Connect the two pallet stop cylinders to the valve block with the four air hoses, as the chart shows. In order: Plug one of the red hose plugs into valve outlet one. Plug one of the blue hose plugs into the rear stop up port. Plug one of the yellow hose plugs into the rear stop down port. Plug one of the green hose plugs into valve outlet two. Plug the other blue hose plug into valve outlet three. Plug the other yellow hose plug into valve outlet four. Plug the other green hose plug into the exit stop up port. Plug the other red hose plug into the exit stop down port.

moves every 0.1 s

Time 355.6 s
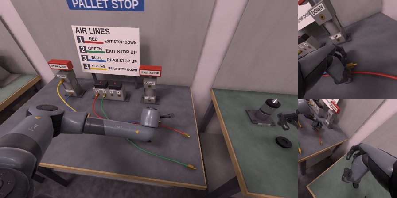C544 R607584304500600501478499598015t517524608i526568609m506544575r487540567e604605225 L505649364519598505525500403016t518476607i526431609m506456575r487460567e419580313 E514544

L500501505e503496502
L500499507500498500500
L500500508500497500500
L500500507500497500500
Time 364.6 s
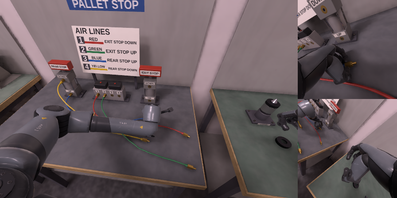C544 R607585304499600501478499598015t517524608i526568609m506544575r487540567e604605225 L503652371519598506540498408003t517469606i525443606m506456569r487460561e423582314 E514544

Lt502486495m500500497r500500497
Li499511496m500500497
Lt503486495i499512495m500500497r500499497
Lm500500497
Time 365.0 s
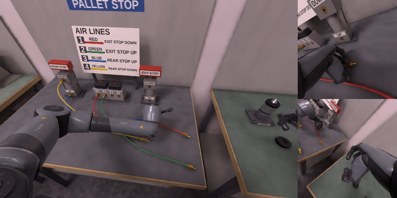C544 R607585304500600501478499598015t517524608i526568609m506544575r487540567e604605225 L503652371519598506540498408002t516468606i525443608m506456565r487459558e423582314 E514544

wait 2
Lt504486494m500499499r500499499
L499502500
L499501499
L499499499
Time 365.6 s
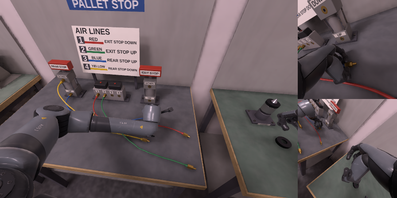C544 R607585304499600501478499598015t517524608i526568609m506544575r487540567e604605225 L503651370519598506540498409002t516468607i525443608m506455563r486458556e423582314 E514544

L499497500
L500495501t503487494i499510495
L500493501t503492496i499506497r500499500
L500493500t503494497i500504498
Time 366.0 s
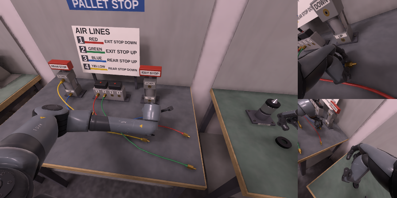C544 R607585304499600501478499598015t517524608i526568609m506544575r487540567e604605225 L503649371519598506540498409003t516468607i525443608m506455563r486457556e423581314 E514544

L499495501
L499497501500499501500
L498497501500498501500
L496496501500498501500
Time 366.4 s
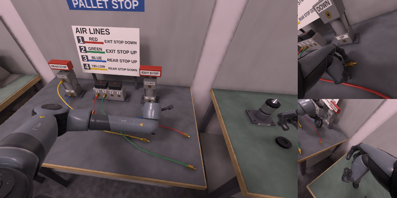C544 R607585304500600501478499598015t517524608i526568609m506544575r487540567e604605225 L502648371518598506542498409004t517469607i525442608m506455563r486457556e423581314 E514544

L494495500500497501500
L493493500500495502500
L490493501499494503500
L489493502499494503500e499494502
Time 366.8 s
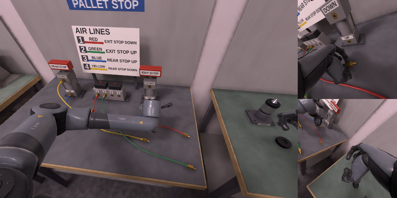C544 R607585304500600501478499598015t517524608i526568609m506544575r487540567e604605225 L498645371514599507549499413004t517469607i525442608m506455563r486457556e422580314 E514544

L487494503500493503500
L486494502500492503500
L484495502499491502500
L483495503500489500500
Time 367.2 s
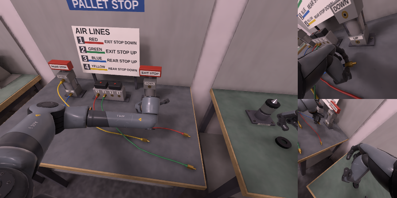C544 R607585304499600501478499598015t517524608i526568609m506544575r487540567e604605225 L491643372510599508560500420004t517469607i525442608m506455563r486457556e421579315 E514544

L481495504500488500500
L480496503500488500500
L480496502500488500500e495497499
L480497502500488501500
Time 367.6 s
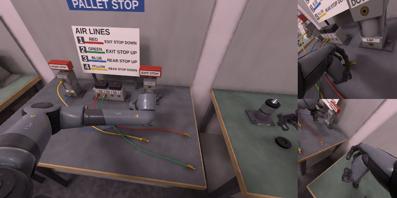C544 R607585304500600501478499598015t517524608i526568609m506544575r487540567e604605225 L483641373509599510573500432004t517469607i525442608m506455563r486457556e418578313 E514544

L480496503500487501500
L480496503500487500500
L480496503500488500500
L479498503500488500500
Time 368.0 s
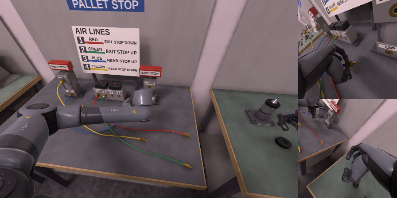C544 R607585304499600501478499598015t517524608i526568609m506544575r487540567e604605225 L474639374507599512585500447004t517469607i525442608m506455563r486457556e416578312 E514544

L479499503500487501500
L479500504500487501500e497498500
L480500505500488501500
L481500506500488501500
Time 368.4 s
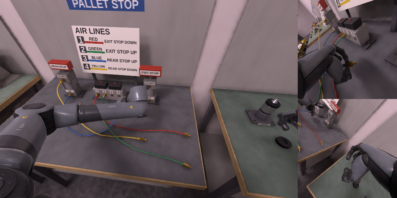C544 R607585304499600501478499598015t517524608i526568609m506544575r487540567e604605225 L465639376504599513594501465004t517469607i525442608m506455563r486457556e415578312 E514544

L480500506500487500500
L479500507500488500500
L478500507500488501500
L480499508501487501500
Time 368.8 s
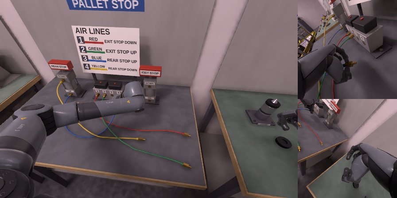C544 R607585304500600501478499598015t517524608i526568609m506544575r487540567e604605225 L456639379501599513599501484004t517469607i525442608m506455563r486457556e415578311 E514544

L480499508501487501500
L479500508500488501500
L481500509500489501500e503497503
L483499511501490502500
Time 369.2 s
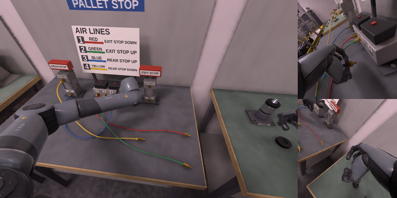C544 R607585304500600501478499598015t517524608i526568609m506544575r487540567e604605225 L448639383497599514600503502004t517469607i525442608m506455563r486457556e416578312 E514544

L484500513501490502500
L486501513501491502500
L488501513501492503500t502492496
L489500512501494503500t502493497i499505499
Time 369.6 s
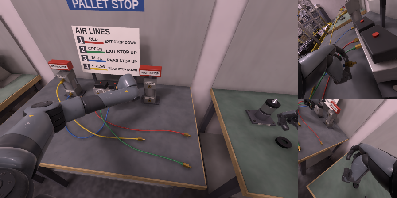C544 R607585304500600501478499598015t517524608i526568609m506544575r487540567e604605225 L442640388491599514599506515003t517468607i525442608m506455563r486457556e420578314 E514544

L491500511500495502500t502492496i499505498
L492501510500495501500t502493497
L494501508501496501500
L495501506501497501500
